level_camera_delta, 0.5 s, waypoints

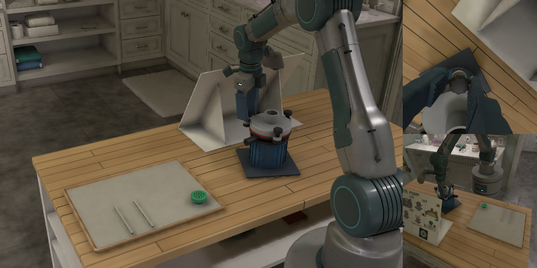R 166 641 1323, 8 99 11, 58 -14 80, 33. Camera 805, 1 48 88, 100 -2 0

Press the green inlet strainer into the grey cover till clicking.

R493468489500498500524
